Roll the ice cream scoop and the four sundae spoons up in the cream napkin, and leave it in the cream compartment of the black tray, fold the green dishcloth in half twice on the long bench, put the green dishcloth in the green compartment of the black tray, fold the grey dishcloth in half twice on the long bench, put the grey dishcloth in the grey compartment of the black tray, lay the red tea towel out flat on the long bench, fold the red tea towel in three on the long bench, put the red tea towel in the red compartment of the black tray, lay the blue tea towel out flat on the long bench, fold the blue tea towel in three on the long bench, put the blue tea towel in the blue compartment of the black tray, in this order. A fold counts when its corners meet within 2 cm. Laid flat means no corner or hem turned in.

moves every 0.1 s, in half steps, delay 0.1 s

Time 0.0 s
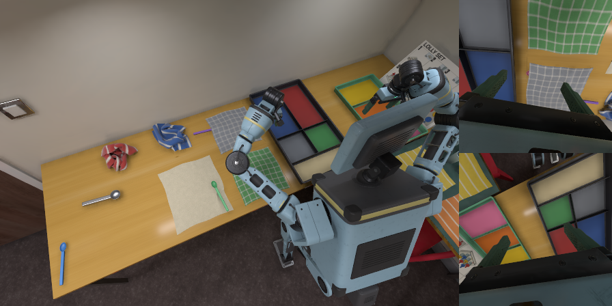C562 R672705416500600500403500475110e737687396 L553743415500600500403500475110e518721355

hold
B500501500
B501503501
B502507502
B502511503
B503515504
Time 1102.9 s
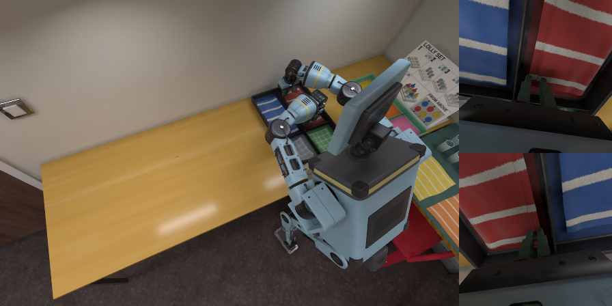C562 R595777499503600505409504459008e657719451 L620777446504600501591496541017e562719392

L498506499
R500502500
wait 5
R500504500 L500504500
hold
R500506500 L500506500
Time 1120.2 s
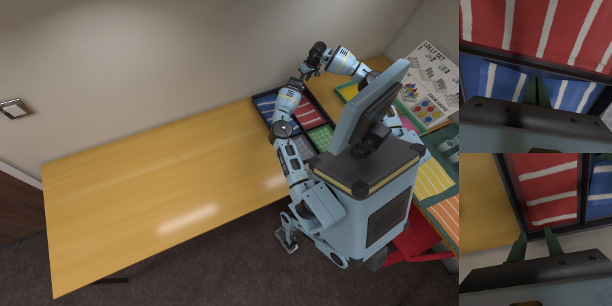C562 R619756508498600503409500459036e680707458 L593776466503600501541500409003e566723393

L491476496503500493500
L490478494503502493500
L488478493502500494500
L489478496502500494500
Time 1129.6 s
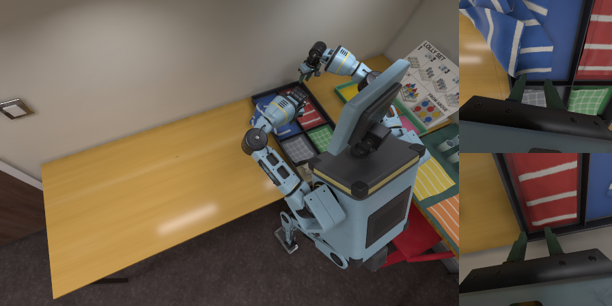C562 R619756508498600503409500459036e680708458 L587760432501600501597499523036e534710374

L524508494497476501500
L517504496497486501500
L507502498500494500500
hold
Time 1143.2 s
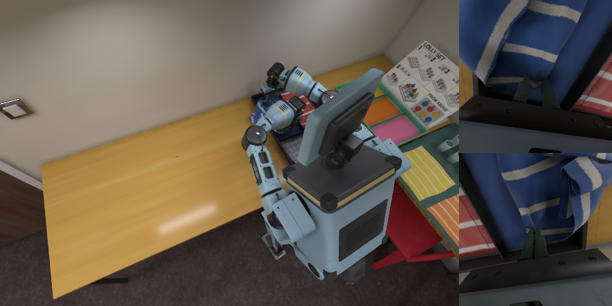C562 R568774485500600499409499459002e628719436 L591779436501600500588499547024e535718382

hold
L498508499497500501497
hold
L499508497499500502496
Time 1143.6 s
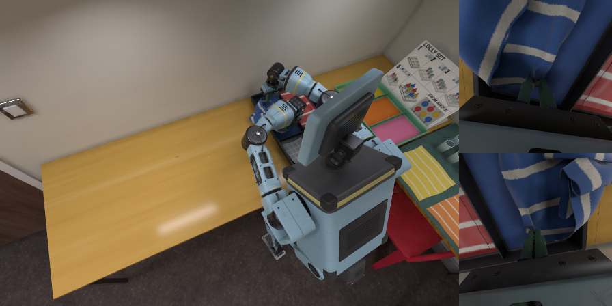C562 R568773485500600499409499459002e628719436 L591779436500600500588500547016e535718383

hold
L498508499500500500496
hold
L498506499497500501497
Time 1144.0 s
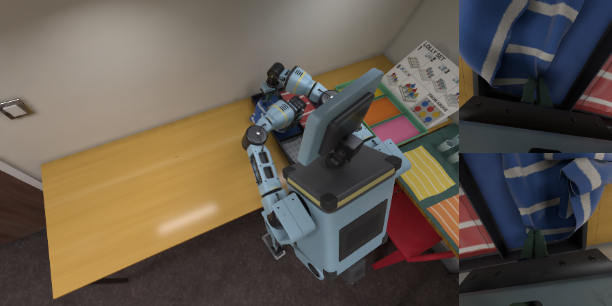C562 R568773485500600499409499459002e628719436 L591779436500600500588499547006e535718383

hold
L498508499
L498508499500500500500
L498508499500500500497
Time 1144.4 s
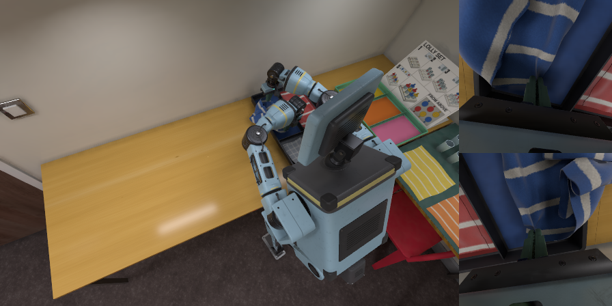C562 R568773485500600499409499459002e628719436 L591779436500600500588500547002e536718383

hold
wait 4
R497494501 L496498499499502502500
R497486501 L495484496499504502500
R496476500 L496466494502506501500
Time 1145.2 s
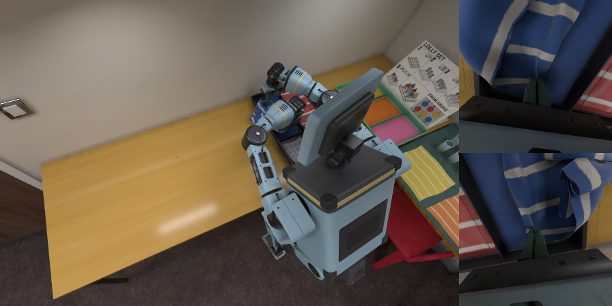C562 R568773485500600499409499459002e627718436 L591779436500600500589500547002e535718382

R493468502502498501500 L496452494502508501500
R492464499 L494446493502508501500
R492462499504500501500 L492446493502506501500
R493456497504502501500 L489448489503506503500
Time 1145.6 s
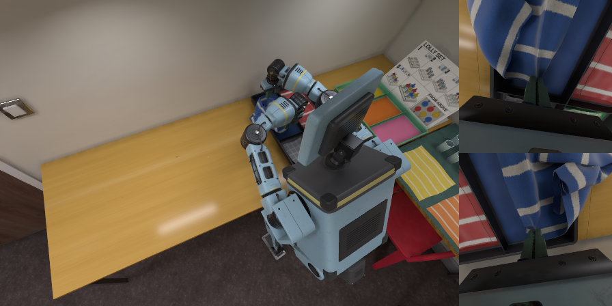C562 R567767485499600500409499459002e624716434 L590769435499600501591500542002e533712381

R494452498506504502500 L487448489503504503500
R491452496506504502500 L486450486504504501500
R491452496506504502500 L486454486504504501500
R491452495506504502500 L487452489505504504500
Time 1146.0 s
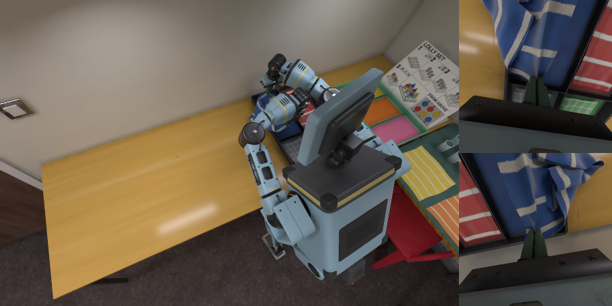C562 R565757485498600504408499461002e625710433 L587758433498600504592500539002e530706379

R495454496506502502500 L488452491505504504500
R497452497506504502500 L488450491504504501500
R497450497505504504500 L487450490504504501500
R499446497509508505500 L483450489507508505500
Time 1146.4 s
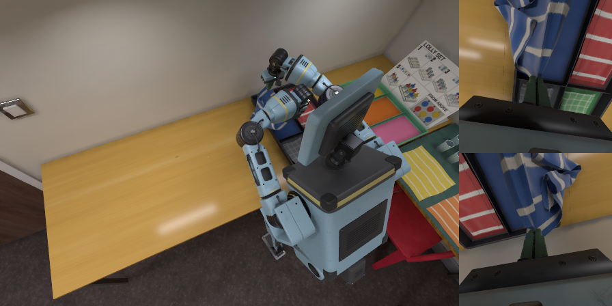C562 R564746483496600508407500463002e625705432 L584747431496600508593501536002e528700376

R503448499510514508500 L483448489510514508500
R504448500510516508500 L481448488510516508500
R506450500510514508500 L480448490510514508500
R506450500512514509500 L478450491509514510500
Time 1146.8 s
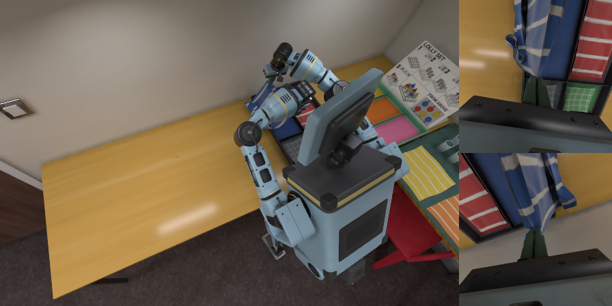C562 R564735483493599514404497471002e630698433 L580736428492598516596503528002e525694372

R507450503512516509500 L479450492509516510500
R508450501512516509500 L479450494510516508500
R508452501510516508500 L478452496510514508500
R513454501510516508500 L476454495510514508500
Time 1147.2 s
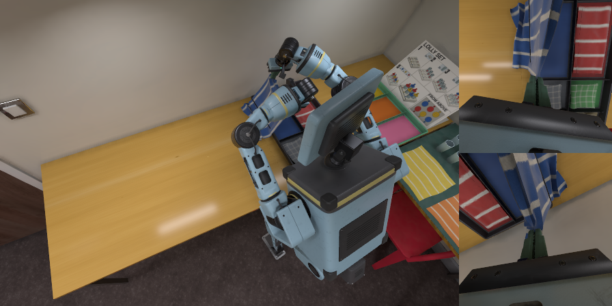C562 R565724482489597523402493482002e636691433 L576725427488596524598508517002e522688367

R514458501510514508500 L478458496508514507500
R510474502506510507500 L486472497504510506500
R504492501503504503500
hold
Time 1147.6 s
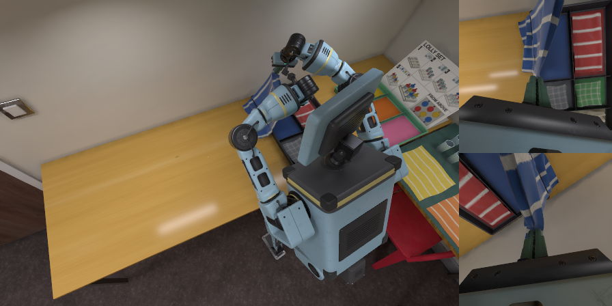C562 R568715482486594530401488490002e641687433 L571716426486594531599512509002e519684364

R500502504
hold
hold
R510486497504510506500e522484500 L490486498502510507500
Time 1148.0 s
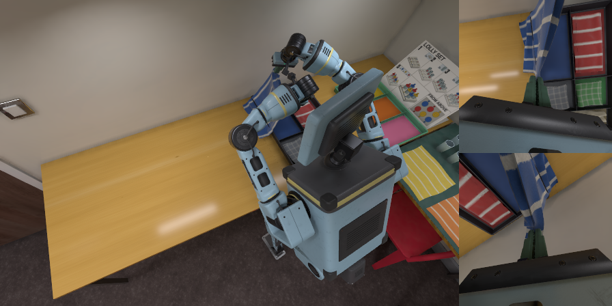C562 R568715482486594530401488490002e642687433 L571716426485594531599513509002e519684364

R519472495506520513500e542474501 L478472500504520512500
R524462494506524517500 L475464499507522516500
R521464495506524517500 L477464499507522516500
R520466493505524515500 L475464503506522517500
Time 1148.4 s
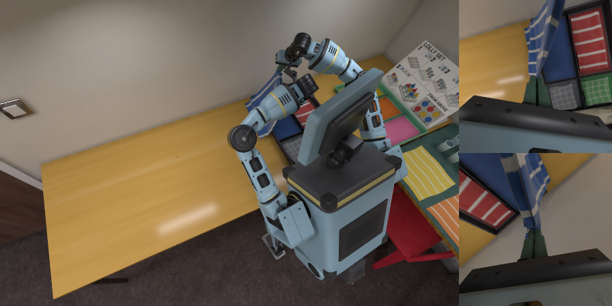C562 R571710481482592536402480502002e649683433 L568712426482592536598520498002e518682361

R521466489505522515500e536488501 L474462505504522517500
R521466489507522516500e536498506 L474462505505522515500
R521464489507522516500e532502506 L474464505507522516500
R521464491505522515500e528502506 L475466503506524517500
